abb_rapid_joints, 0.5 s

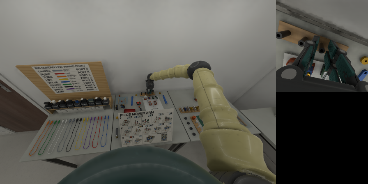R joints 95 23 43 66 -66 -49 29, 921 -215 46, 7 0 -100, 9 -100 0, 25. Torso joints 780. Base. Head -5 45. Camera 132 -8 851, 70 -6 -71, -9 -100 0
MoveAbsJ [94.5,22.6,43.5,66.3,-66.4,-48.8,29.0], vmax, fine, tool0;
g_MoveTo 24.6;
Set_torso [779.7];
Set_base [0.0,0.0,0.0];
Set_head [-5.1,45.0];

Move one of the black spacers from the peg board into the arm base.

MoveAbsJ [94.5,22.6,43.5,66.3,-66.3,-48.9,29.0], vmax, fine, tool0;
g_MoveTo 0.0;
